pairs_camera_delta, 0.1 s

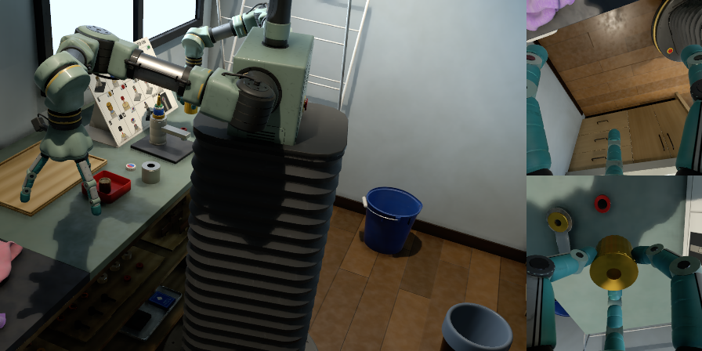R -270 -273 2197, -12 86 50, -38 -50 78, 43, tips 0 -29 146, 25 15 146, -26 16 146. L -383 32 1161, -11 86 50, 15 -48 86, 142, tips 0 82 147, 71 -41 147, -71 -41 147. Base. Camera 1786, 11 -86 -50

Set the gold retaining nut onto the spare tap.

R: position x=-7 y=-37 z=-50 rotation rx=+1.0 ry=-8.4 rz=-4.9 grip=-15 thumb thumb_x=+0 thumb_y=+36 thumb_z=-19 index index_x=-41 index_y=-24 index_z=-31 middle middle_x=+42 middle_y=-25 middle_z=-33 | L: position x=+0 y=+0 z=+0 rotation rx=+0.1 ry=+0.0 rz=+0.0 | base forward=+0 left=+0 turn_left=+0.0
